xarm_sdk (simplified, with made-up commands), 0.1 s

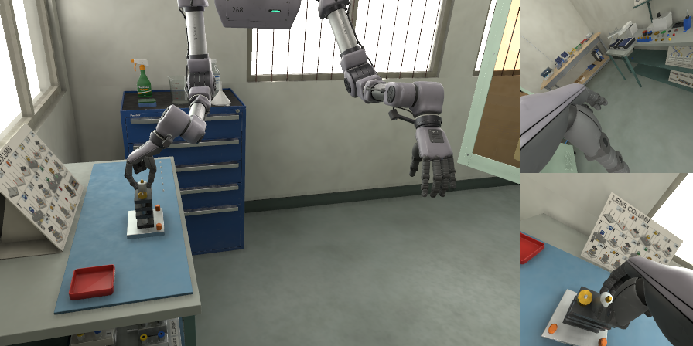R 406 -338 151, 10 2 -99, 7 -100 -1, 20, tips 15 28 124, 22 63 125, 5 63 125, -12 43 56, -28 40 51. L 592 425 269, 0 0 -100, -100 0 0, 96, tips 15 12 123, 26 -105 124, 5 -106 125, -16 -106 122, -40 -102 103. Base. Camera 1528 0 703, -91 2 -41, 0 100 3
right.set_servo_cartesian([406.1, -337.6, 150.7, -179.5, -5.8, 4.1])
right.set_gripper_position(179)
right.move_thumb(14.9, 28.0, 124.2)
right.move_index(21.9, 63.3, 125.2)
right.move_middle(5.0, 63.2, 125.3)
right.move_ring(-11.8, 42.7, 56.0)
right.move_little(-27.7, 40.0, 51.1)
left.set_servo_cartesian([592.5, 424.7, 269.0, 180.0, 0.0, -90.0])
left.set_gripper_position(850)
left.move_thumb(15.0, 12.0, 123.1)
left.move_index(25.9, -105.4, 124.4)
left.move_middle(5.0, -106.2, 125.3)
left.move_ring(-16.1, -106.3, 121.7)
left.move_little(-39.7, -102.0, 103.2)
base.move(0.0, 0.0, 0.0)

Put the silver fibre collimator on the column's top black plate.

right.set_servo_cartesian([405.9, -337.7, 149.7, -179.6, -5.1, 4.1])
right.set_gripper_position(47)
right.move_thumb(16.9, 48.0, 118.2)
right.move_index(20.9, 54.5, 122.5)
right.move_middle(5.0, 53.4, 121.4)
right.move_ring(-11.6, 41.9, 55.7)
right.move_little(-27.5, 40.0, 51.1)
base.move(0.2, 0.0, 0.0)
